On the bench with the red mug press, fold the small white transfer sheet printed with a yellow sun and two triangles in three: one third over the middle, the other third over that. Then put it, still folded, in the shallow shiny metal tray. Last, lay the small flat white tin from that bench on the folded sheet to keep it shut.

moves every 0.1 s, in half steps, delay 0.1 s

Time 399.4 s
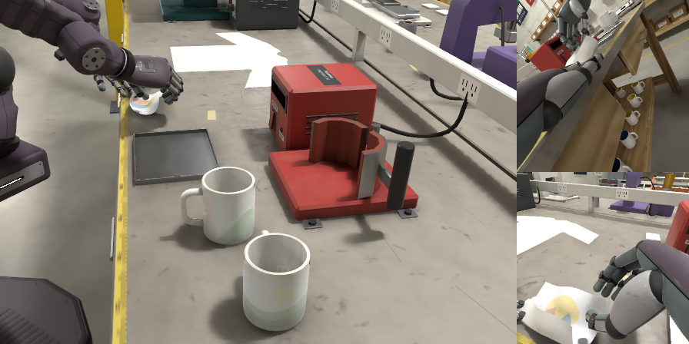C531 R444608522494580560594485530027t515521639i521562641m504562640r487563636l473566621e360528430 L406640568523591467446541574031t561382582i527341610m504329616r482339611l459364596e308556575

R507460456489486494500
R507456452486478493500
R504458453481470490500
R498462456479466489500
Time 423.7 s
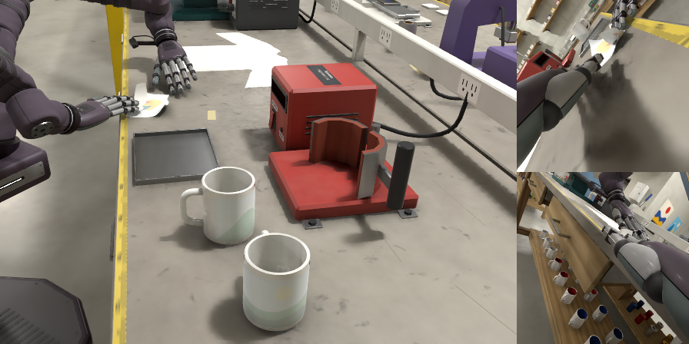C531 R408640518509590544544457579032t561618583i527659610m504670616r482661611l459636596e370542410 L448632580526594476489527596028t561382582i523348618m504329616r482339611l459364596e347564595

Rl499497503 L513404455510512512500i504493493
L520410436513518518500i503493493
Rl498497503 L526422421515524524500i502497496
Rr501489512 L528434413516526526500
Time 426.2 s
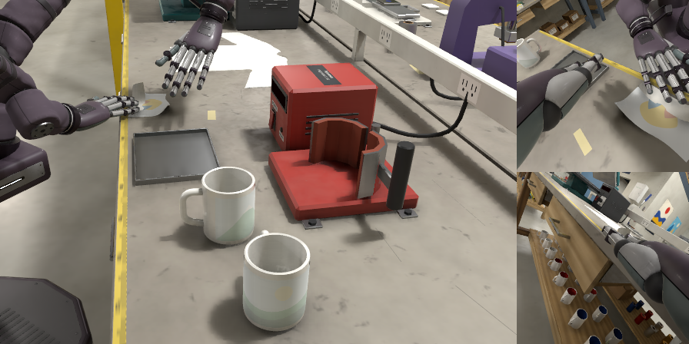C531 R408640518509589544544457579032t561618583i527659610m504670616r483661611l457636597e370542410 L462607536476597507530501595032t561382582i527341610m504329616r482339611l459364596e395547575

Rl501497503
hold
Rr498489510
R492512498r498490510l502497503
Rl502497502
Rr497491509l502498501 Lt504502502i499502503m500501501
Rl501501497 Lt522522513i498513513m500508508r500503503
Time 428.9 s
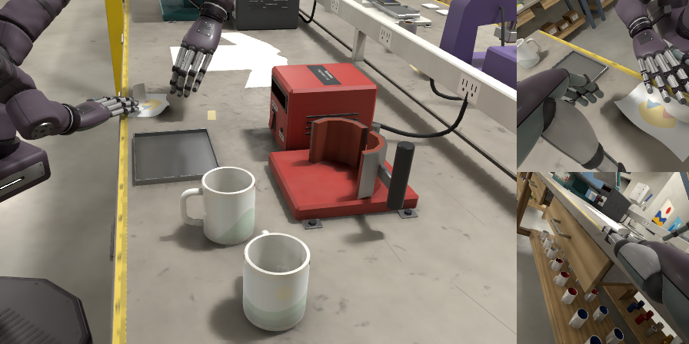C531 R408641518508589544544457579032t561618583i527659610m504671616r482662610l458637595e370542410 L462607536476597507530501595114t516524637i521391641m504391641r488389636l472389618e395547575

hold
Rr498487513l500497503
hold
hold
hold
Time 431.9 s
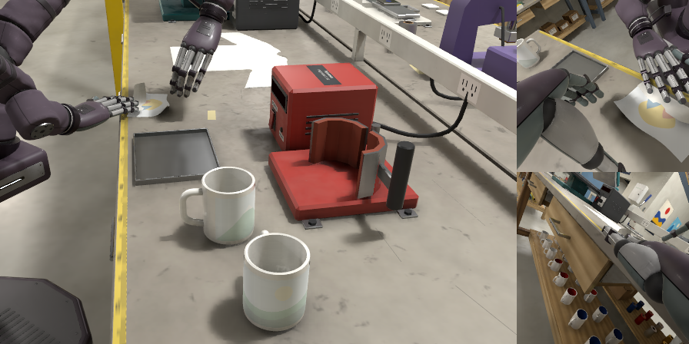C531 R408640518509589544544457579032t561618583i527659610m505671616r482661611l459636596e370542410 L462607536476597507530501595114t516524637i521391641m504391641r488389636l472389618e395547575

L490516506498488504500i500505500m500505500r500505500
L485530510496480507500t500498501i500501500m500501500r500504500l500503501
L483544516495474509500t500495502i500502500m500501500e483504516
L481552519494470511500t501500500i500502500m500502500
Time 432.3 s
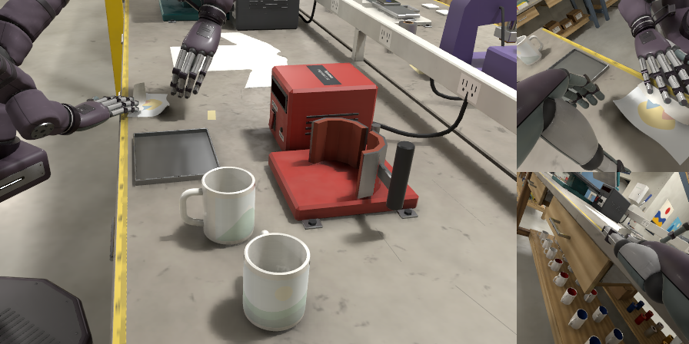C531 R408640518509589544544457579032t561618583i527659610m505671616r482661611l458636596e370542410 L461609537473596504524502597106t515517640i521396641m504396641r488396636l472395621e393547576

L483554520494468511500t500501499
Rl500498503 L484548518495472509500t500503499
L488536514496478507500
Rl500498503
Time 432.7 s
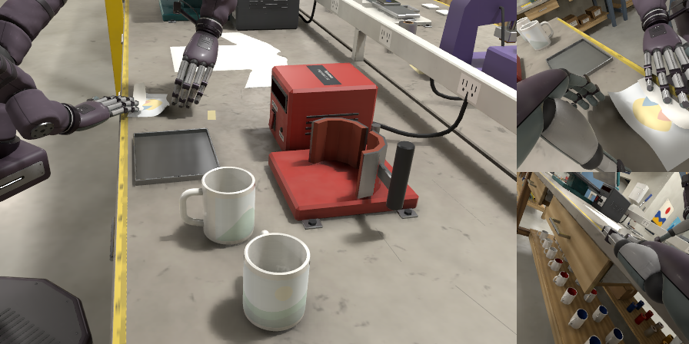C531 R408640518509589544544457579032t561618583i527659610m505671616r482661611l458636596e370542410 L458617540468595498510506599104t515517640i521398641m504398641r488397636l472395621e391548578

L495508502
L497502501
hold
hold
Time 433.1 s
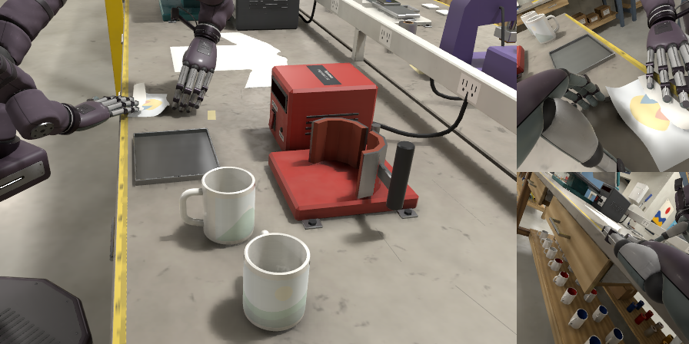C531 R408640518509589544544457579032t561618583i527659610m505671616r482661611l458636596e370542410 L457619541466594495504507600105t515518640i521398641m504398641r488397636l472395621e390549580

L494500499
L492500498
L486500497500502500500
Rl501498503 L484498496500504500500
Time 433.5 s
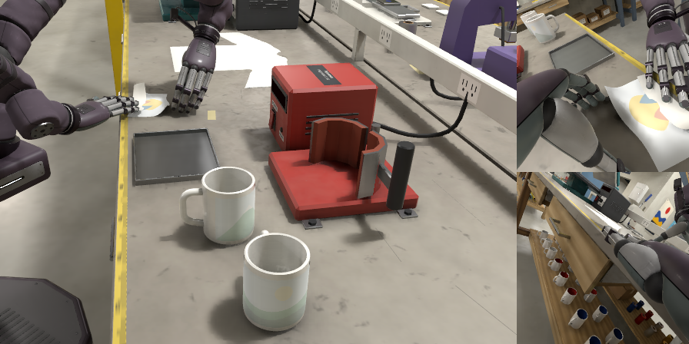C531 R408640518509589544544457579032t561618583i527659610m505671616r482661611l458636596e370542410 L457620541467594495504507600105t515518640i521398641m504398641r488397636l472395621e390549580

L481496497496506500500
L479494498491506500500
Rl500498502 L481492501487506500500
Rl500497502 L485490503484506501500
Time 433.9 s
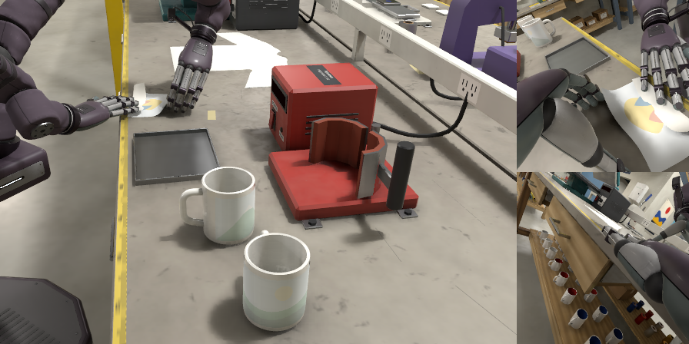C531 R408640518509589544544457579032t561618583i527659610m505671616r482661611l459637596e370542410 L454619540466594493507510599105t515518640i521398641m504398641r488397636l472395621e388549581

L487488502482504500500
L489490503482504500500
L491490504482502500500
L489490503481504501500
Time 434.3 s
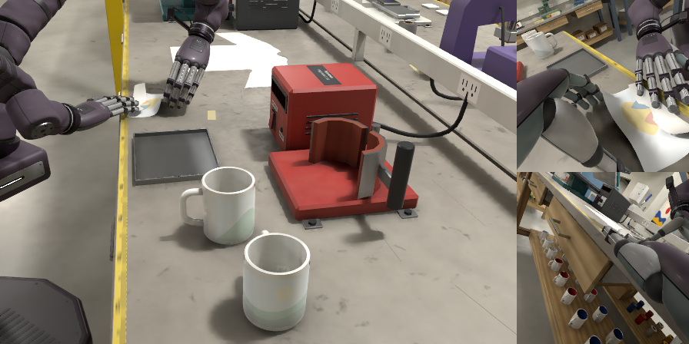C531 R408640518508589544544457579032t561618583i527659610m505671616r482661611l459636596e370542410 L453618540466593486509518598105t515518640i521398641m504398641r488397636l472395621e387551583

L490490502481506501500
L490490497484508501500
L492492498486508502500
Rl500498503 L493494496488508501500
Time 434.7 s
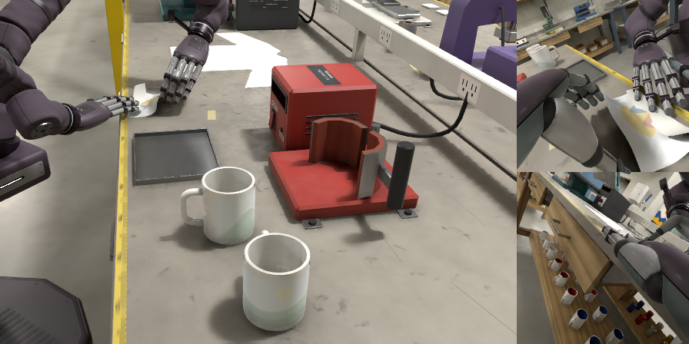C531 R408640518508589544544457579032t561618583i527659610m505671616r482661611l459636596e370542410 L452617540465591478513528595105t515518640i521398641m504398641r488397636l472395621e386555585

L495496497490506502500
L495496497493504501500
hold
hold
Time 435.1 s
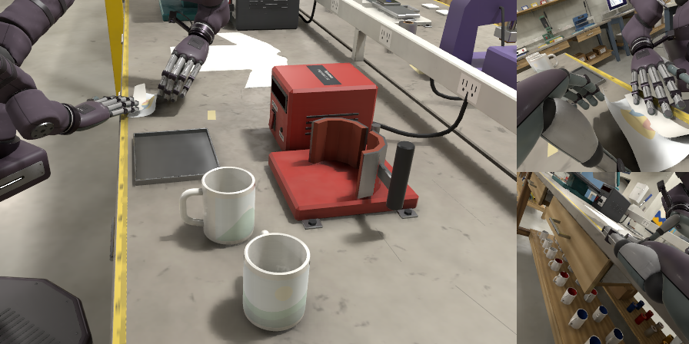C531 R408640518508589544544457579032t561618583i527659610m505671616r482661611l459636596e370542410 L451616540464590475515532594105t515518640i521398641m504398641r488397636l472395621e387557586

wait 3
L496498500497498501500
L494500499496494503500
L492500498496492503500
L490500497498488504500
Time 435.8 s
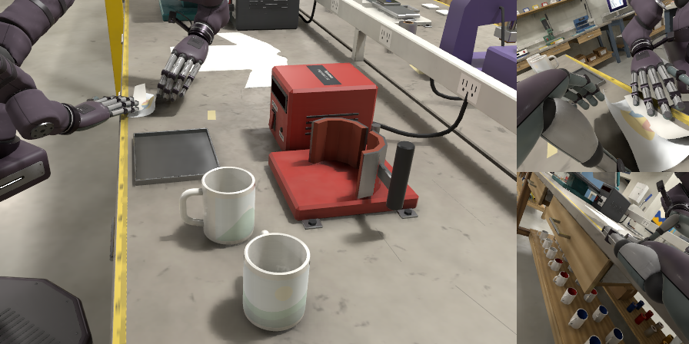C531 R408640518509589544544457579032t561618583i527659610m505671616r482661611l459636596e370542410 L451616540464589473513534593105t515518640i521398641m504398641r488397636l472395621e386558587

L488498498500486504500
L485496499504484505500
L484492501507484504500
L485488499511488501500
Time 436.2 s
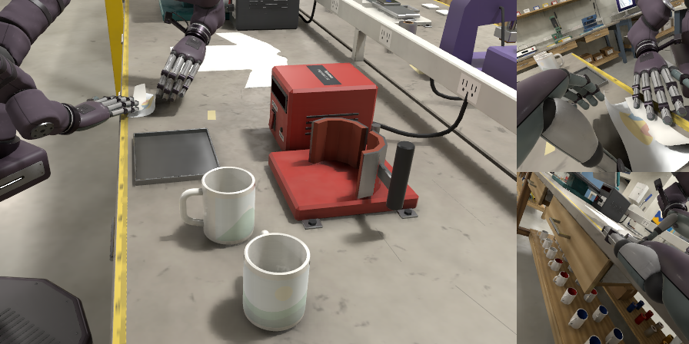C531 R408640518509589544544457579032t561618583i527659610m505671616r482661611l459636596e370542410 L449616540464588471506534594105t515518640i521398641m504398641r488397636l472395621e383555587

L488486498513490500500e479456480
L488486496516492499500
L488488496516494499500
L488488496517494498500
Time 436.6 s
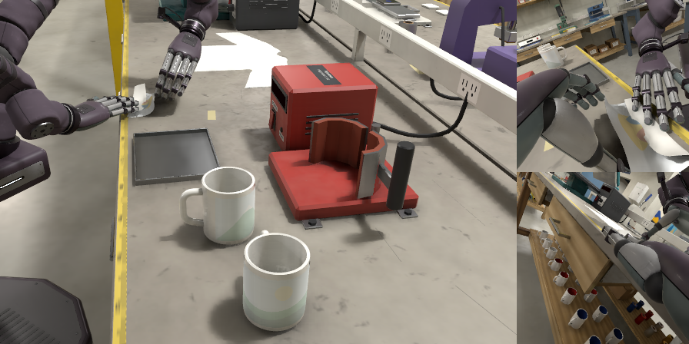C531 R408640518509589544544457579032t561618583i527659610m505671616r482661611l459636596e370542410 L447614540465590475501527596105t515518640i521398641m504398641r488397636l472395621e380549584

L488488496517494498500
L487486495518494496500
L485486494518494496500
L482486495516494495500
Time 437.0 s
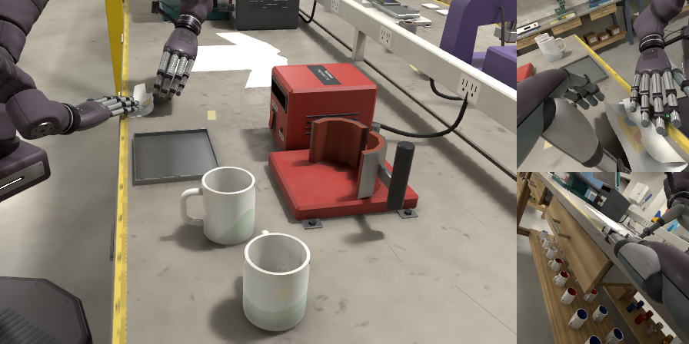C531 R408640518509589544544457579032t561618583i527659610m505671616r482661611l459636596e370542410 L446613539467593482498518598105t515518640i521398641m504398641r488397636l472395621e376542580

L480488494514494494500
L479490493513494493500
L481494492511496492500
L483496493508496493500
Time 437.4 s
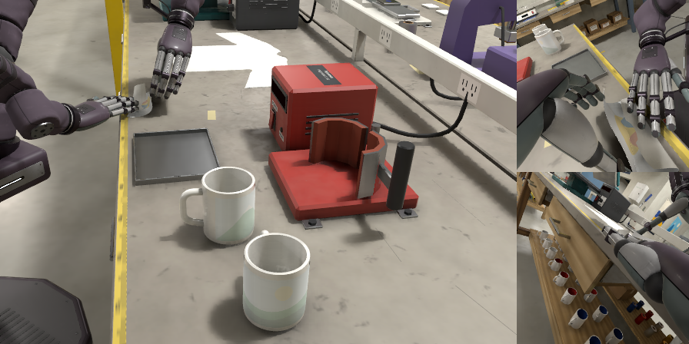C531 R408640518509589544544457579032t561618583i527659610m505671616r482661611l459636596e370542410 L443611539470595488495511599105t515518640i521398641m504398641r488397636l472395621e372536576

L487496495505498494500
hold
hold
L496498498
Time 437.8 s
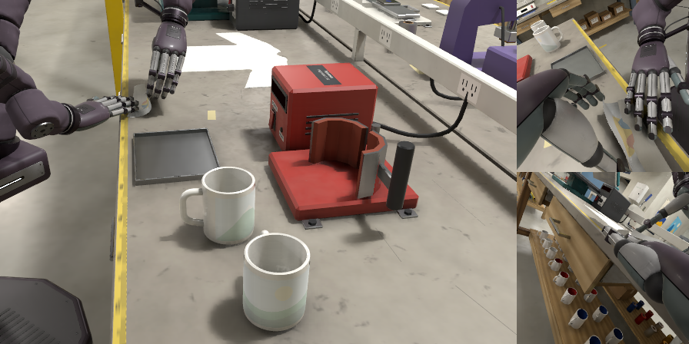C531 R408640518509589544544457579032t561618583i527659610m505671616r482661611l459636596e370542410 L442611538473596491494508600105t515518640i521398641m504398641r488397636l472395621e369534574

hold
hold
L496498500501500498500
L496498500500500496500
L491500500499500493500
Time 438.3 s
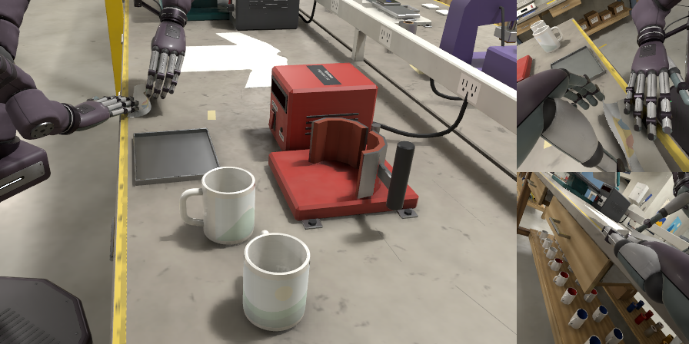C531 R408640518509589544544457579032t561618583i527659610m505671616r482661611l459636596e370542410 L441611538474596491494508600105t515518640i521398641m504398641r488397636l472395621e368534574

L488500501498502490500
L484502501499502488500
Rr499488512 L480502499498504486500
L478504500499504484500
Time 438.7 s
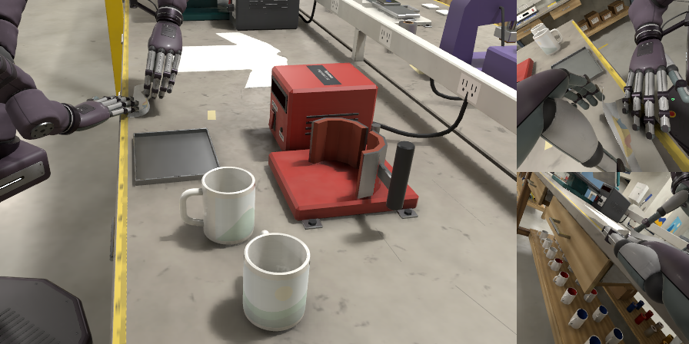C531 R408640518509589544544457579032t561618583i527659610m505671616r482661611l459636596e370542410 L440611539479597491495508600105t515518640i521398641m504398641r488397636l472395621e366534575

L476506499500504482500
L478506500502502483500
L477506497502502483500
L480504496501502485500
